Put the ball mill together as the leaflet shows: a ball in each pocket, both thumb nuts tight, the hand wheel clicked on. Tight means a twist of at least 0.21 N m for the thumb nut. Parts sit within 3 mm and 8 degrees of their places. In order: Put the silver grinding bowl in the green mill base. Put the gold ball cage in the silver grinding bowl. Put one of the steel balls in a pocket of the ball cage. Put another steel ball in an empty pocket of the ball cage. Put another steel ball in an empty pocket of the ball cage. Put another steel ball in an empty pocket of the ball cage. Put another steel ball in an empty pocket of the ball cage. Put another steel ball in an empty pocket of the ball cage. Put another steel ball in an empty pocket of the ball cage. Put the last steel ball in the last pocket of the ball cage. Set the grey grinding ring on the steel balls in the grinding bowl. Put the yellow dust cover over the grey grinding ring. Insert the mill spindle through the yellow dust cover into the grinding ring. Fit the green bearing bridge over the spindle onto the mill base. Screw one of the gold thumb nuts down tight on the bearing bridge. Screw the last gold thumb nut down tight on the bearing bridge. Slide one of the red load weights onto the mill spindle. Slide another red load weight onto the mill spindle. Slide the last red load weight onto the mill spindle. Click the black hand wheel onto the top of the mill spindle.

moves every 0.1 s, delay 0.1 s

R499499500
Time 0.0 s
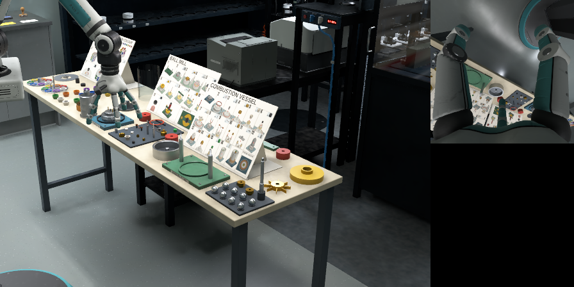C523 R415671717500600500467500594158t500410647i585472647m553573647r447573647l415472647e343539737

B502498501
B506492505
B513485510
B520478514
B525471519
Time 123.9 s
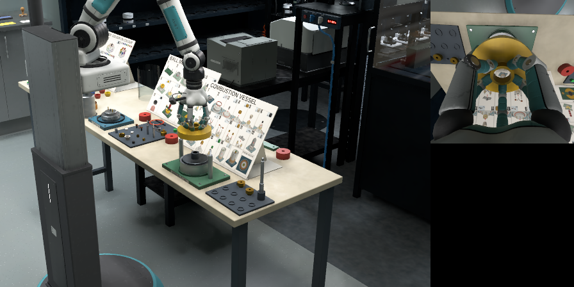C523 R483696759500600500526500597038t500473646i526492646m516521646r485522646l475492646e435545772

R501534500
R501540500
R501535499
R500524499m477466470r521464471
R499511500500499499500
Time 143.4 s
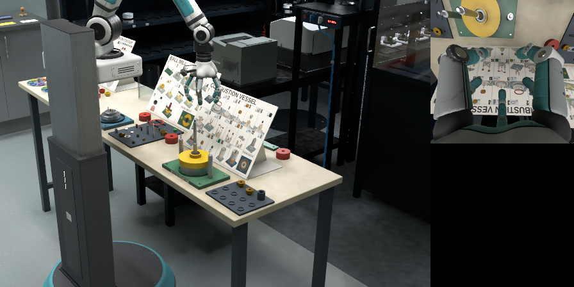C523 R492679789500600500524500597089t500447647i550484646m531542647r469542647l450484647e430537803

hold
hold
hold
hold
hold
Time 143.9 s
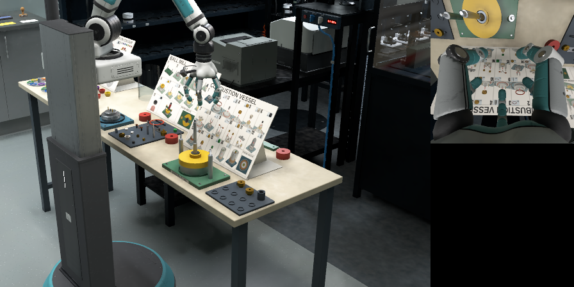C523 R492679788500600500525500597089t500447647i550484646m531542647r469542647l450484647e430537803

hold
R501489501500499500500
R506478503500497500500
R518472509500495500500
R531471515500493500500
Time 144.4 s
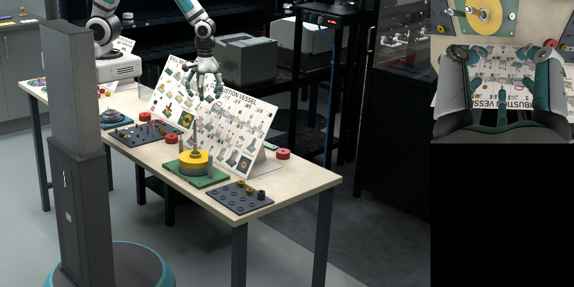C523 R494672789500600500521500598089t500447647i550484646m531542647r469542647l450484647e427535804

R541477520500491500500
R545485522500490500500
R547491522500489500500
R547495522501488500500
R546498523501488500500
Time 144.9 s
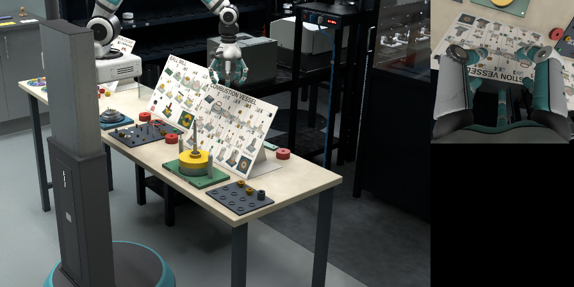C523 R518663800500600499503501600089t500447647i550484646m531542647r469542647l450484647e435539808

R546501523500487499500
R545508522500487499500
R543516521501487499500
R540525519501486499500
R535532517500486499500
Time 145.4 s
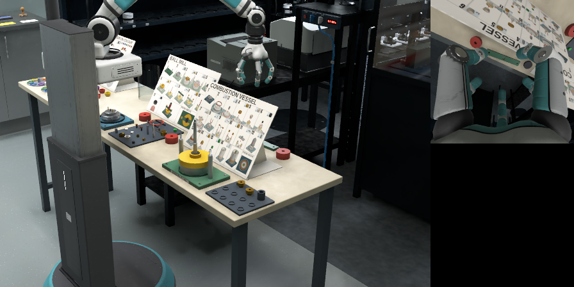C523 R544668812499600500478500597089t500447647i550484646m531542647r469542647l450484647e454552812

R529539514500486499500
R523544512501487499500
R518547509501487499500
R514549507500487499500
R511551505500488498500
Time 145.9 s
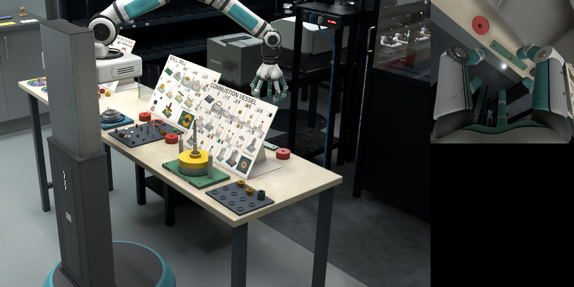C523 R558692819499600500453499588089t500447647i550484646m531542647r469542647l450484647e471574815

R508551504500489498500
R505551503500490499500
R503552502500490499500
R502552501500491499500
R501548500500493499500
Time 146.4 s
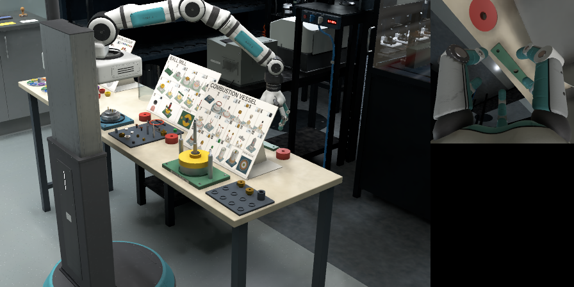C523 R563721821499600500436500577089t500447647i550484646m531542647r469542647l450484647e480596817

R499538500501496499500
R498526500501498499500
R499512499500499499500
hold
R499498500
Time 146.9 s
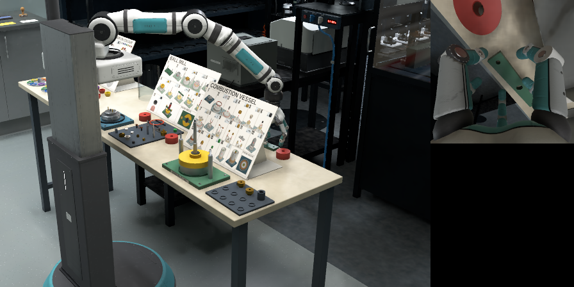C523 R563737821500600500431499573089t500447647i550484646m531542647r469542647l450484647e482612817

hold
hold
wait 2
R498507500t500504500i497501500m498497500r502497500l503501500
R497514500t500507500i493502500m496494500r504494500l507502500
R497515500t500510500i490503500m494492500r506492500l510503500
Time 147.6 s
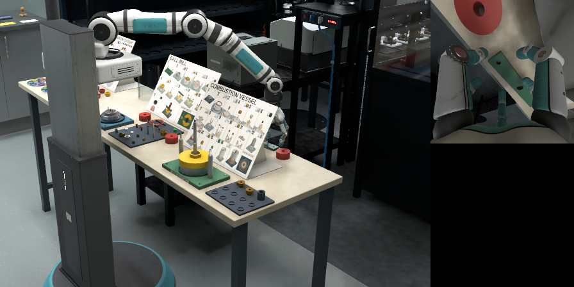C523 R563738821500600500431500573088t500448647i549484646m530542647r469542647l450484647e482613817

R498511500t500511500i489503500m493491500r507491500l511503500
R499506499t500511500i489503500m493490500r507491500l511503500
Rt500511500i489504500m495493500r507490500l511504500
R498501500t500500499i489504500m501501500r501499500l511504500
Ri489504500r500502499l511504500
